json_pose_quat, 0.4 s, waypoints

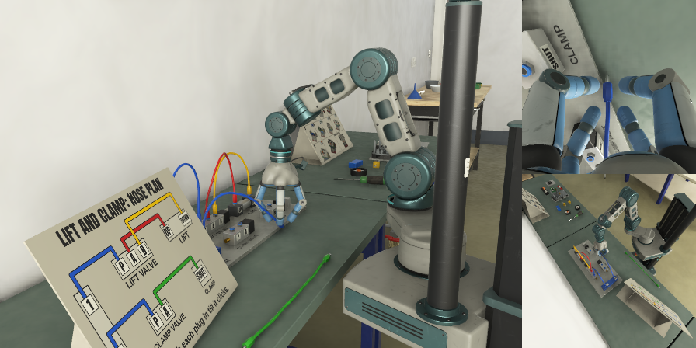R 508 38 45, -1 6 -100, -75 66 5, 40, tips 0 -30 157, 30 0 157, 0 29 157, -29 0 157. Base. Camera -464 916 521, 74 -62 -26, -65 -76 -3
{"arm": {"position": [0.508, 0.038, 0.045], "rotation": [0.006, -0.409, 0.912, 0.028], "gripper": 0.040, "thumb": [0.000, -0.030, 0.157], "index": [0.030, 0.000, 0.157], "middle": [0.000, 0.029, 0.157], "ring": [-0.029, 0.000, 0.157]}, "base": [0.000, 0.000, 0.000]}

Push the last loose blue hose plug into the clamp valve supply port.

{"arm": {"position": [0.508, 0.039, 0.029], "rotation": [0.009, -0.408, 0.912, 0.028], "gripper": 0.039, "thumb": [0.000, -0.030, 0.158], "index": [0.030, 0.000, 0.158], "middle": [0.000, 0.030, 0.158], "ring": [-0.029, 0.000, 0.158]}}
